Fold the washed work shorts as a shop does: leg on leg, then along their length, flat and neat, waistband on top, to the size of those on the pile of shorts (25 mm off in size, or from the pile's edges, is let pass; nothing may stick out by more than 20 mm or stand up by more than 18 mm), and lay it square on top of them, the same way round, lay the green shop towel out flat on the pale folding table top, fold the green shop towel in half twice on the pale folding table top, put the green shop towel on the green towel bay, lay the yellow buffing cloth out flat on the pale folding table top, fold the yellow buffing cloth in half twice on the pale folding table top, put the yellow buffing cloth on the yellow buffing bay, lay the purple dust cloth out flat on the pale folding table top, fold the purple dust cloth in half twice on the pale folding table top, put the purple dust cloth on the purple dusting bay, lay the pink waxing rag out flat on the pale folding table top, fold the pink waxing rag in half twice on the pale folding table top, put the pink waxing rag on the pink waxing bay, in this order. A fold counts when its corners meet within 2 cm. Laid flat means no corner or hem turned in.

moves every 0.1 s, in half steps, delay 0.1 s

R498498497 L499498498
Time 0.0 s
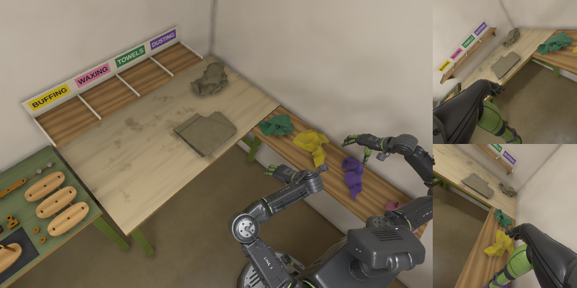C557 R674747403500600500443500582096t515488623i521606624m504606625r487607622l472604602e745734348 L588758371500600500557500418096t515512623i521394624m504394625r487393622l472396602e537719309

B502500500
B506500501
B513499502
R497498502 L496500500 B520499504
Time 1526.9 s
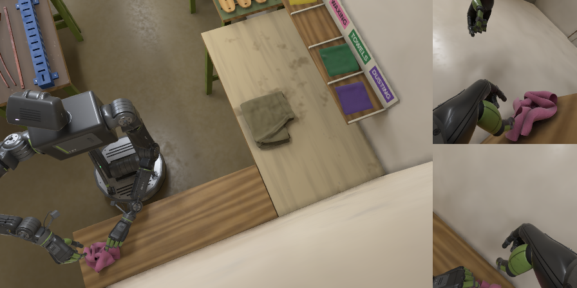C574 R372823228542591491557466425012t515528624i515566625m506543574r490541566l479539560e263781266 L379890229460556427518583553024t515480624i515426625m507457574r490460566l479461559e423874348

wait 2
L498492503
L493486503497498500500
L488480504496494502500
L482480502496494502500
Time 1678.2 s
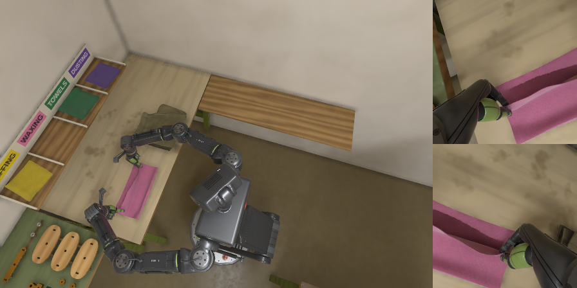C565 R386844372548578460428561532000t509541624i518550625m507545562r490543556l478542551e456780396 L368844307563577505577438484000t514461626i517446626m507455563r490457556l478458551e408779244

hold
hold
hold
hold
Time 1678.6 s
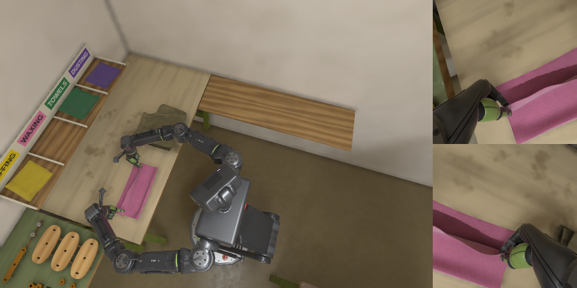C565 R386844372548578460428561532000t509541624i518550625m507545562r490543556l478542551e456780396 L368844307563577505577438484000t514461626i517446626m507455563r490457556l478458551e408779244

hold
hold
hold
hold
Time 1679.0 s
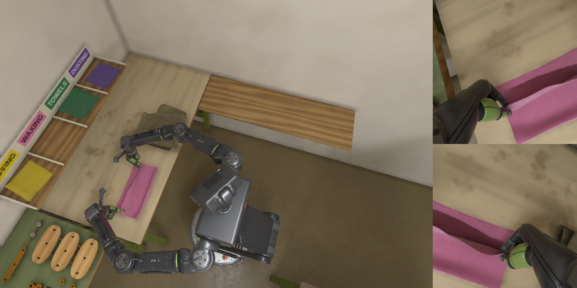C565 R386844372548578460428561532000t509541624i518550625m507545562r490543556l478542551e456780396 L368844307563577505577438484000t514461626i517446626m507455563r490457556l478458551e408779244

hold
hold
hold
hold
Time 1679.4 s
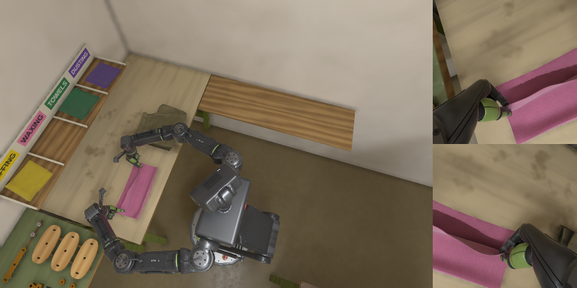C565 R386844372548578460428561532000t509541624i518550625m507545562r490543556l478542551e456780396 L368844307563577505577438484000t514461626i517446626m507455563r490457556l478458551e408779244

hold
hold
hold
hold
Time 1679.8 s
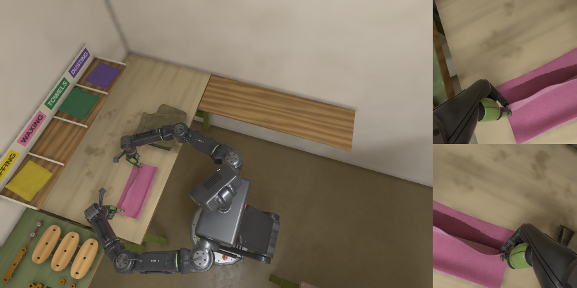C565 R386844372548578460428561532000t509541624i518550625m507545562r490543556l478542551e456780396 L368844307563577505577438484000t514461626i517446626m507455563r490457556l478458551e408779244

hold
hold
hold
hold
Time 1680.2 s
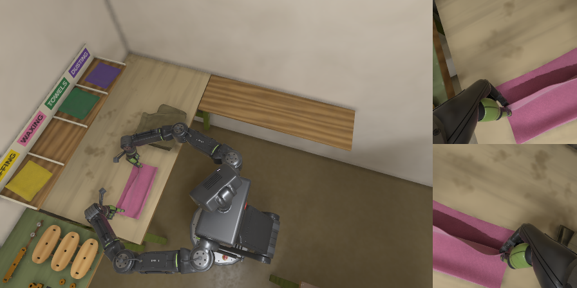C565 R386844372548578460428561532000t509541624i518550625m507545562r490543556l478542551e456780396 L368844307563577505577438484000t514461626i517446626m507455563r490457556l478458551e408779244

hold
hold
hold
hold
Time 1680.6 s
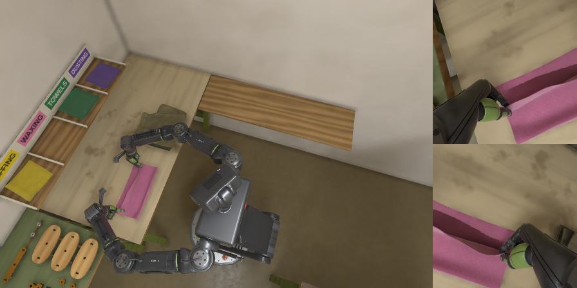C565 R386844372548578460428561532000t509541624i518550625m507545562r490543556l478542551e456780396 L368844307563577505577438484000t514461626i517446626m507455563r490457556l478458551e408779244

hold
hold
hold
hold
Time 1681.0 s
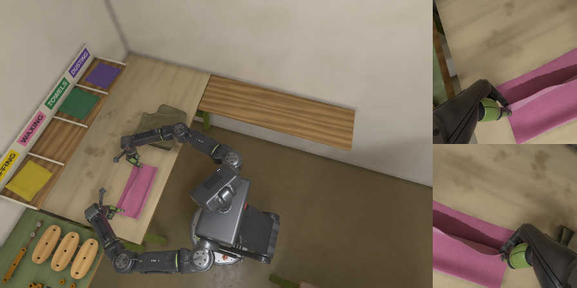C565 R386844372548578460428561532000t509541624i518550625m507545562r490543556l478542551e456780396 L368844307563577505577438484000t514461626i517446626m507455563r490457556l478458551e408779244

hold
hold
hold
hold
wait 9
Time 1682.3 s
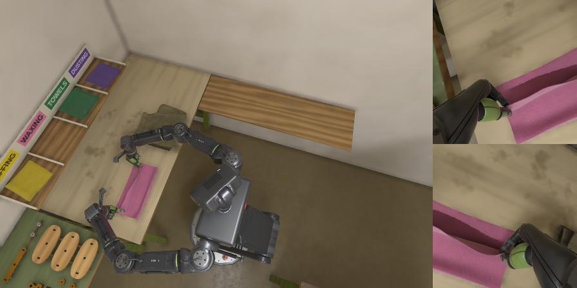C565 R386844372548578460428561532000t509541624i518550625m507545562r490543556l478542551e456780396 L368844307563577505577438484000t514461626i517446626m507455563r490457556l478458551e408779244

hold
hold
hold
hold
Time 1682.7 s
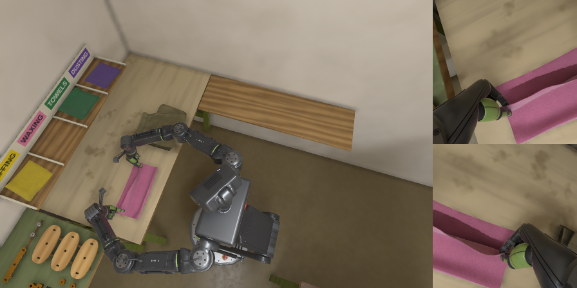C565 R386844372548578460428561532000t509541624i518550625m507545562r490543556l478542551e456780396 L368844307563577505577438484000t514461626i517446626m507455563r490457556l478458551e408779244

hold
hold
hold
hold
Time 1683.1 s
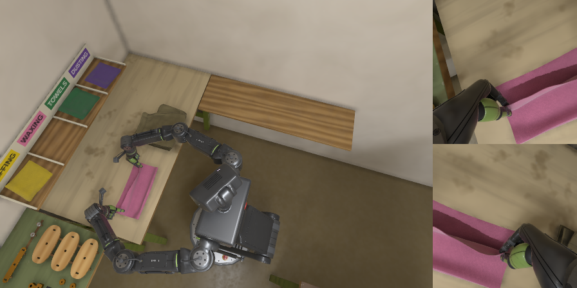C565 R386844372548578460428561532000t509541624i518550625m507545562r490543556l478542551e456780396 L368844307563577505577438484000t514461626i517446626m507455563r490457556l478458551e408779244

hold
hold
hold
hold
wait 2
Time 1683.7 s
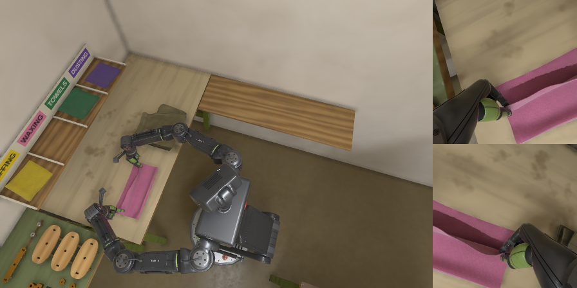C565 R386844372548578460428561532000t509541624i518550625m507545562r490543556l478542551e456780396 L368844307563577505577438484000t514461626i517446626m507455563r490457556l478458551e408779244

hold
hold
hold
hold
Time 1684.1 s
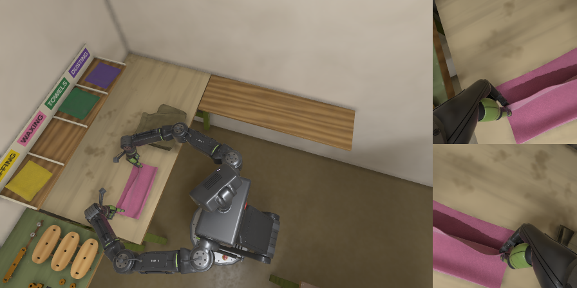C565 R386844372548578460428561532000t509541624i518550625m507545562r490543556l478542551e456780396 L368844307563577505577438484000t514461626i517446626m507455563r490457556l478458551e408779244

hold
hold
hold
hold
hold
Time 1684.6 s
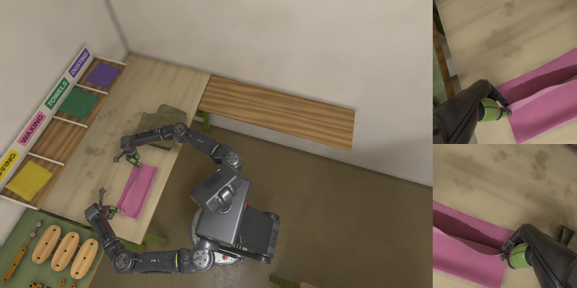C565 R386844372548578460428561532000t509541624i518550625m507545562r490543556l478542551e456780396 L368844307563577505577438484000t514461626i517446626m507455563r490457556l478458551e408779244

hold
hold
hold
hold
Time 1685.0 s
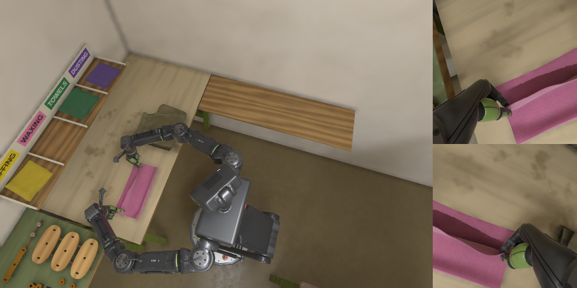C565 R386844372548578460428561532000t509541624i518550625m507545562r490543556l478542551e456780396 L368844307563577505577438484000t514461626i517446626m507455563r490457556l478458551e408779244

hold
hold
hold
hold
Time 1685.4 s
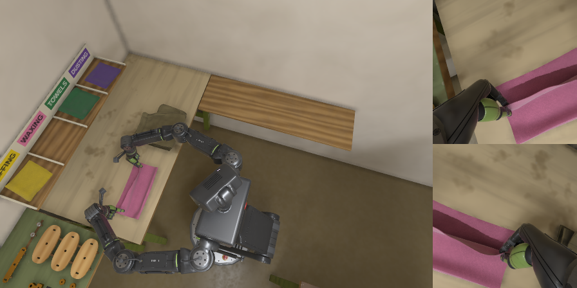C565 R386844372548578460428561532000t509541624i518550625m507545562r490543556l478542551e456780396 L368844307563577505577438484000t514461626i517446626m507455563r490457556l478458551e408779244

hold
hold
hold
hold
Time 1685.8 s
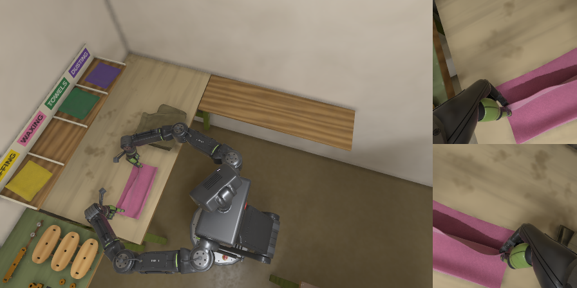C565 R386844372548578460428561532000t509541624i518550625m507545562r490543556l478542551e456780396 L368844307563577505577438484000t514461626i517446626m507455563r490457556l478458551e408779244

hold
hold
hold
hold
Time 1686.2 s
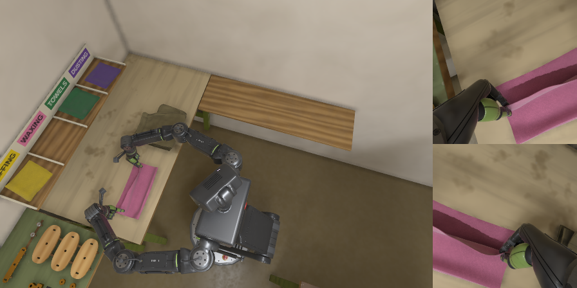C565 R386844372548578460428561532000t509541624i518550625m507545562r490543556l478542551e456780396 L368844307563577505577438484000t514461626i517446626m507455563r490457556l478458551e408779244

hold
hold
hold
hold
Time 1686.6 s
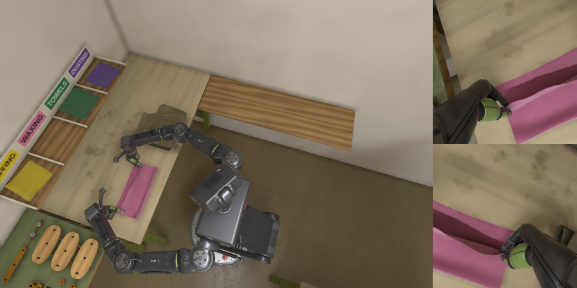C565 R386844372548578460428561532000t509541624i518550625m507545562r490543556l478542551e456780396 L368844307563577505577438484000t514461626i517446626m507455563r490457556l478458551e408779244

hold
hold
hold
hold
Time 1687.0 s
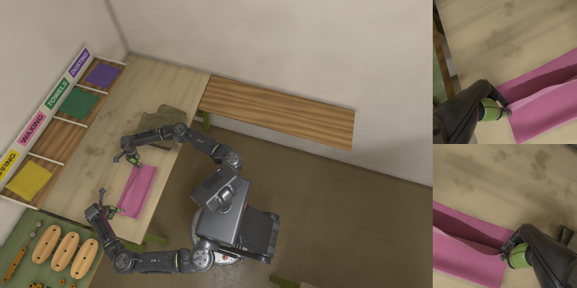C565 R386844372548578460428561532000t509541624i518550625m507545562r490543556l478542551e456780396 L368844307563577505577438484000t514461626i517446626m507455563r490457556l478458551e408779244

hold
hold
hold
hold
hold
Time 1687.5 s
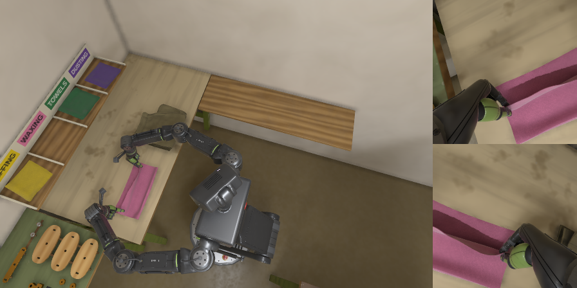C565 R386844372548578460428561532000t509541624i518550625m507545562r490543556l478542551e456780396 L368844307563577505577438484000t514461626i517446626m507455563r490457556l478458551e408779244

hold
hold
hold
hold
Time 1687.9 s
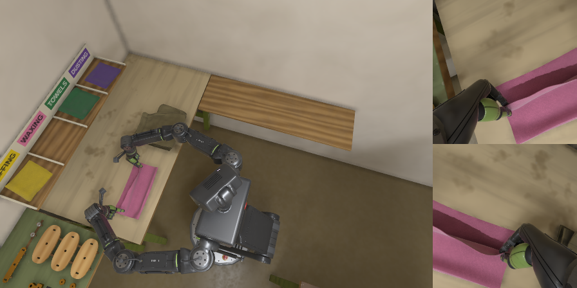C565 R386844372548578460428561532000t509541624i518550625m507545562r490543556l478542551e456780396 L368844307563577505577438484000t514461626i517446626m507455563r490457556l478458551e408779244

hold
hold
hold
hold
